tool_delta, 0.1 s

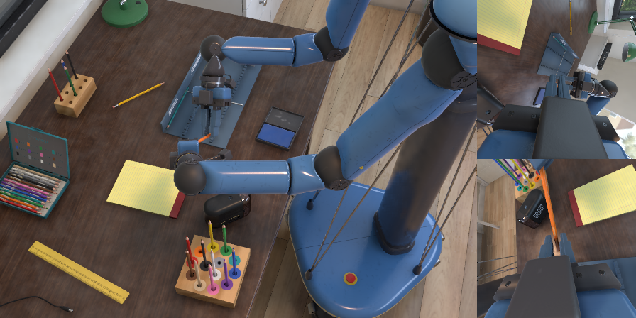R -106 1212 948, -7 70 -71, -92 22 31, 17. L -156 1148 847, -13 59 80, 0 -81 59, 6. Base. Camera 1357, -2 82 58, 100 2 0

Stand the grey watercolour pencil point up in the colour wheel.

R499501490500500501500 L504500495500500500494 B500500500
